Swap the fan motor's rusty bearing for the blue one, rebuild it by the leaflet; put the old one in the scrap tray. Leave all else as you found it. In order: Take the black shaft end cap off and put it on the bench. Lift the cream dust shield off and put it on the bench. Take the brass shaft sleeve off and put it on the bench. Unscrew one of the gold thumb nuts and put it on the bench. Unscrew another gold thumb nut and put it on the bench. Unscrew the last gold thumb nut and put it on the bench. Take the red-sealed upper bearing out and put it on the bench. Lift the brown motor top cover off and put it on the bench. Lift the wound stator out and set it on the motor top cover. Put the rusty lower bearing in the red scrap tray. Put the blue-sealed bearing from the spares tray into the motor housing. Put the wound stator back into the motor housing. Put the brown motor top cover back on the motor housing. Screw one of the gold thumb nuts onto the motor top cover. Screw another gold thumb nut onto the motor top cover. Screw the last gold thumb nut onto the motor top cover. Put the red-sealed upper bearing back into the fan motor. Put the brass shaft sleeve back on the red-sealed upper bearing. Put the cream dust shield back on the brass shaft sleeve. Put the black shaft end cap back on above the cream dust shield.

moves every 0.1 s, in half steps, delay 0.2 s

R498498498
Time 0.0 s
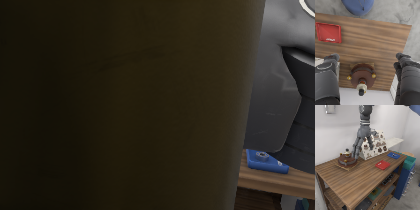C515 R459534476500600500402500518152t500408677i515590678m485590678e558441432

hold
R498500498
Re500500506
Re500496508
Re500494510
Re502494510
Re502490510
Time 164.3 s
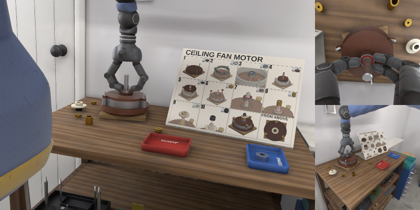C515 R473564528500600500403500523029t500471658i515523660m485523661e535440446

Rt500507497i500492497m500491496
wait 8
R499484498
R499466498
R499436498
R498414497
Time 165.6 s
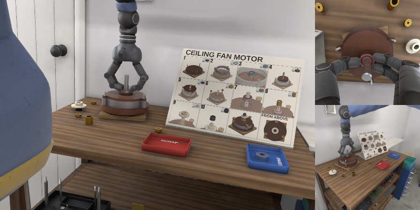C515 R473563528500600500403500523029t500471659i515522660m485523661e535439446

R495410496e493450488
R491418493e483436487
R475442482e478442490
R460470468e483464494
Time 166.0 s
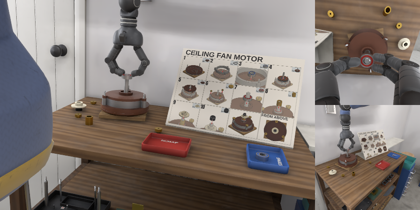C515 R473547527500600501403500523028t500471659i515522660m485522660e535430443

R444494452
R433506442
R432528440
R434548444
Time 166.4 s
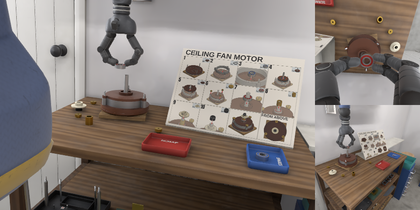C515 R464540519500600500403500523028t500471659i515521660m485522660e532421441

R434558444e485536521
R435560446e481536523
R434560444e479540524
R437562445e478544525
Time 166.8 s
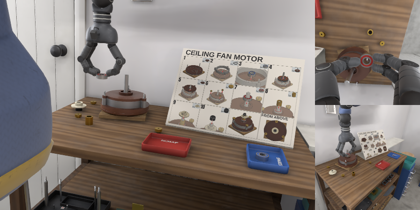C515 R451549508501600500403501523028t500471659i515521660m485522660e530425444

R438564446e473546525
R436564447
R440564450
R445566451
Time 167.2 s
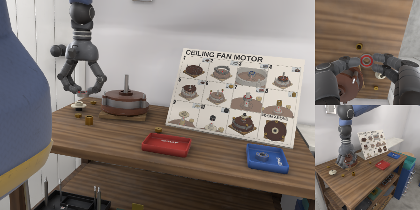C515 R437564497501600500403501523028t500471659i515521660m485522660e524434449

R462566464
R479560480e483544515
R490540492
R495520496
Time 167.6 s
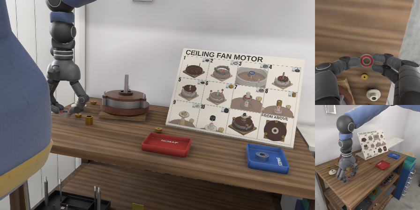C515 R426581487501600500403501523028t500471659i515521660m485522660e516447455

R499508498
R499502498
hold
hold
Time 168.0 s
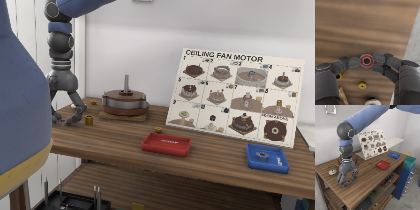C515 R425585486500600500403500523029t500471658i515522660m485522661e516449456

R497498499
hold
hold
hold
hold
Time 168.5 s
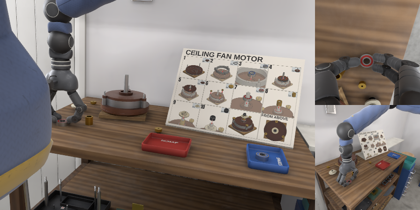C515 R425585486500600500403500523028t500471658i515521660m485522661e516449456

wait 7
Rt500506498i500494497m500494498
Rt500502499i500498499m500498499
Rt500499500i500501500m500501500
Rt500498500i500502500m500502500
Rt500496500i500504500m500504500
Rt500495500i500505500m500505500
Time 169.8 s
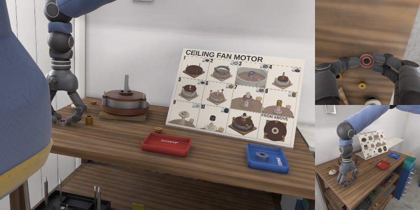C515 R425585486500600500403500523029t500470658i515522660m485522661e516449456

Rt500493501i500511500m500510500
Rt500497500
Rt500499500m500506499
hold
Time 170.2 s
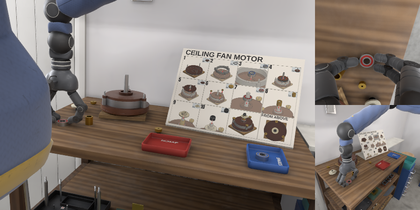C515 R425585486500600500403500523043t500464659i515530660m485530661e516449456

R497494499t500499502i500502501m500503501
R499476498
R500454500
R513438511i500501501
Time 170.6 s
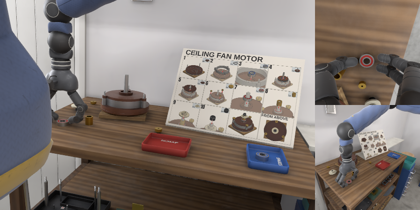C515 R425585486500600500403500523048t500464659i515534661m485534660e516449456

R529428525e524452481
R545426541
R556430551
R562434554
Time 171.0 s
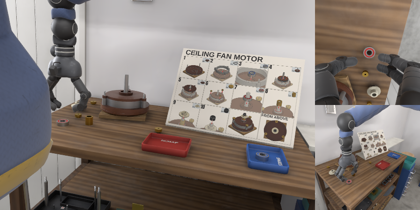C515 R430570490500600500403500523050t500463660i515536662m485536661e522437451

R563434555e530460475
R562436554e523460477
R563434555
R563434555
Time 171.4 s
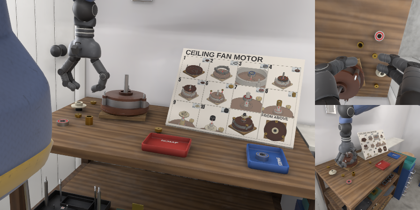C515 R444556502500600500403500523050t500463660i515536662m485536661e529428446

R562438556
R561450555
R561468552e503488493
R559488551e499496498
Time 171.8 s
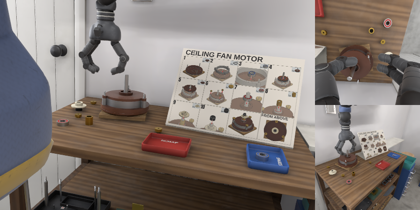C515 R459543515500600500403500523050t500463660i515536662m485536661e532422441

R555500549
R537506534
R519508517
R506504506
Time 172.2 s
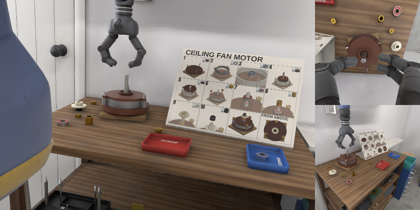C515 R470541525500600499403500523050t500463660i515536662m485536661e533422441

hold
hold
hold
hold
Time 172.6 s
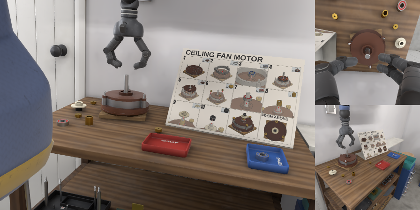C515 R473542528500600500403500523050t500463660i515536662m485536661e533423442

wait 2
R499526498
R499556498
R497580499e500552519
R497584499e498554520
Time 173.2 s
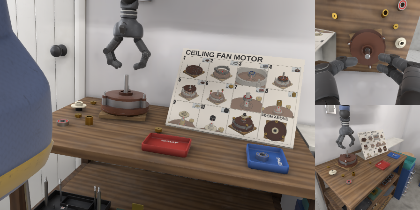C515 R473546528500600500403500523050t500463660i515536662m485536661e533427443

R496570498e499546514
R499548498
R497526499
R497514499
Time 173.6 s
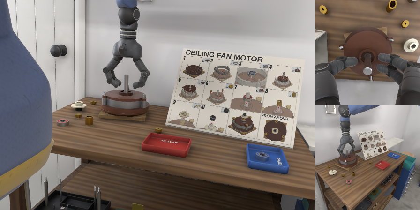C515 R473563528500600499403500523050t500463660i515536662m485536661e533436446

hold
hold
Rt500505498i500496498m500496499
R498498497i500495498m500495499
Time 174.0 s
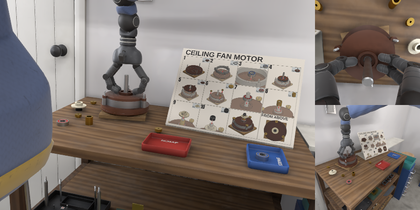C515 R473566528500600500403500523050t500463660i515536662m485536661e533437446

Rt500500499
Ri500495499m500496499
Rt500501500i500498499m500497499
Rt500503500
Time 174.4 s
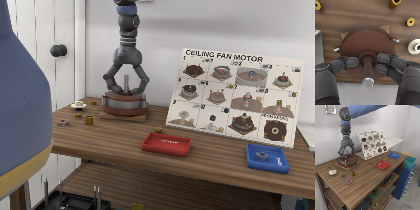C515 R474566528500600500403500523044t500466659i515532660m485532661e533437446

Rt500504498i500499499m500498499
hold
hold
Ri500498500m500497499
Rt500502500
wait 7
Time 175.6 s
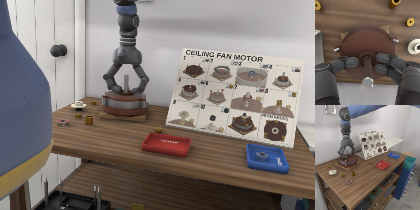C515 R473566528500600500403500523043t500466658i515531660m485532660e533437446

R497496499
hold
Rt500503500i500496499m500495499
hold
Rt500505499i500495499
hold
Rt500506498i500495498m500494498
hold
Rt500507498i500494498m500493498
hold
R499496498t500508497i500493497m500492497
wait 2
R497494499t500509497i500491497m500491497
R497492499
Rt500510496i500491496m500490496
R498490497
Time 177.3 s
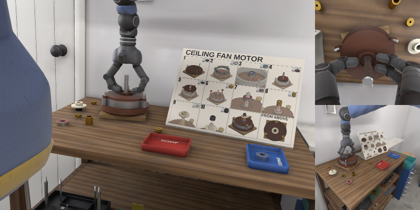C515 R473566528500600500403500523042t500466659i515530661m485531661e533437446

R499480498t500512496i500490496m500490496
R497470499
R499466498
R499462498
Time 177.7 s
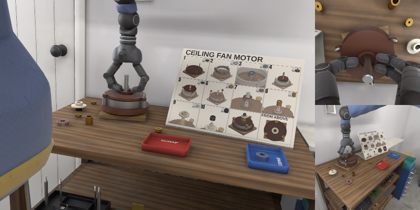C515 R473563528500600500403500523042t500466660i515530661m485531661e533435446

R497454499
R496444498t500512494m500489496e494472494
R496428498e492460491
R496416498e495456487
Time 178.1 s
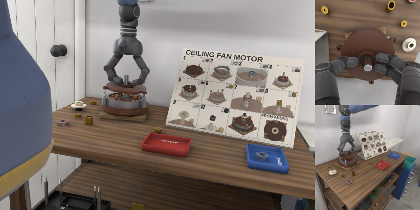C515 R474556528500600500403500523042t500466660i515530661m485531661e534432444

R497428483e502464485
R498454466e515476482
R501480439e534488475
R501494416e551494468
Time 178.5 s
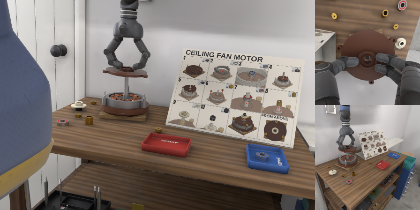C515 R473541526500600500403500523042t500466660i515530661m485531661e534422441

R504500402e557498463
R503504400e554500466
R501520411e546510472
R501538427e537524485
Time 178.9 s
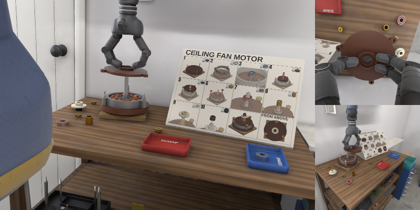C515 R474540510500600501403500523042t500466660i515530661m485530661e544419433

R501556432e534536491
R502568433e534544494
R500578437e528552500
R502584445e523554503
